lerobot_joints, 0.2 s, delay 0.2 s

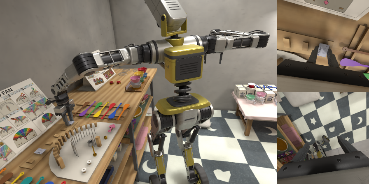R joints 96 105 -90 128 -88 95 -120, 266 -420 166, 0 0 -100, -60 -80 0, 95. L joints 78 127 -113 89 -81 58 19, 58 651 24, 0 0 -100, 87 -49 0, 30. Torso joints 381. Base. Camera -824 395 552, 89 -17 -43, -23 -97 -9
{"right_j1.pos": 95.6, "right_j2.pos": 104.8, "right_j3.pos": -90.2, "right_j4.pos": 128.1, "right_j5.pos": -88.2, "right_j6.pos": 94.9, "right_j7.pos": -119.9, "right_grip.pos": 86, "left_j1.pos": 78.0, "left_j2.pos": 127.1, "left_j3.pos": -112.6, "left_j4.pos": 89.1, "left_j5.pos": -81.0, "left_j6.pos": 57.9, "left_j7.pos": 18.7, "left_grip.pos": 28, "t1.pos": 381.1, "forward.pos": 0.0, "left.pos": 0.0, "turn_left.pos": 0.0}

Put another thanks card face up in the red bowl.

{"right_j1.pos": 95.6, "right_j2.pos": 104.8, "right_j3.pos": -90.2, "right_j4.pos": 128.1, "right_j5.pos": -88.2, "right_j6.pos": 94.9, "right_j7.pos": -119.8, "right_grip.pos": 86, "left_j1.pos": 75.1, "left_j2.pos": 129.4, "left_j3.pos": -106.8, "left_j4.pos": 91.1, "left_j5.pos": -80.0, "left_j6.pos": 61.5, "left_j7.pos": 18.6, "left_grip.pos": 24, "t1.pos": 381.1, "forward.pos": 0.0, "left.pos": 0.0, "turn_left.pos": 0.0}
